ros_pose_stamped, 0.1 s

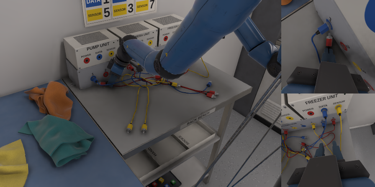R 544 -223 185, 53 0 -85, -1 -100 -1, 29. L 657 188 18, 29 29 -91, 71 -70 0, 2. Base. Camera -162 613 629, 65 -48 -59, -58 -82 2
right_pose: {position: {x: 0.5437, y: -0.2233, z: 0.1851}, orientation: {x: -0.961, y: 0.007, z: -0.275, w: 0.002}}
right_gripper: {position: 0.0289}
left_pose: {position: {x: 0.6570, y: 0.1878, z: 0.0182}, orientation: {x: -0.902, y: -0.377, z: -0.194, w: 0.082}}
left_gripper: {position: 0.0025}
base: {forward: 0.0000, left: 0.0000, turn_left: 0.000}

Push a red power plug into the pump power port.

right_pose: {position: {x: 0.5433, y: -0.2232, z: 0.1854}, orientation: {x: -0.961, y: 0.007, z: -0.275, w: 0.001}}
left_pose: {position: {x: 0.6500, y: 0.1835, z: 0.0188}, orientation: {x: -0.929, y: -0.305, z: -0.200, w: 0.066}}
left_gripper: {position: 0.0000}
